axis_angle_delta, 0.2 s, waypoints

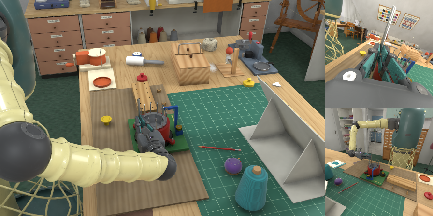R 504 -381 174, 3 100 0, 100 -3 0, 7. Base. Camera 218 -1276 919, 31 75 -58, 92 -38 0

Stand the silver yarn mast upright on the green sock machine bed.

position: -0.1 0.0 -1.1; rotation: -0.98 0.20 0.05 0.1; gripper: 0.0
base: 0.0 0.0 0.0
